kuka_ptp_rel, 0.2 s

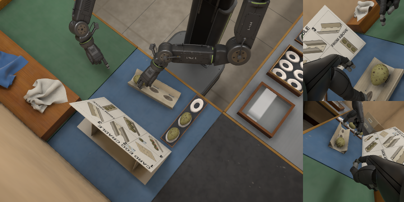R joints 55 34 -84 51 118 -48 -82, 553 -201 92, 0 0 -100, 24 97 0, 0, tips 27 66 79, 24 92 102, 5 34 54, -8 32 49, -18 31 46. L joints 26 20 -60 90 3 -63 54, 489 36 95, 0 0 -100, -99 15 0, 64, tips 13 -1 105, 20 -77 105, 5 -77 105, -8 -34 56, -18 -33 50. Torso joints 911. Base. Camera 890 391 1419, -24 -20 -95, -64 77 1

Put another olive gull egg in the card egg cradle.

L: PTP_REL {A1 0.64, A2 3.41, A3 -0.48, A4 1.10, A5 4.17, A6 3.59, A7 -4.56}
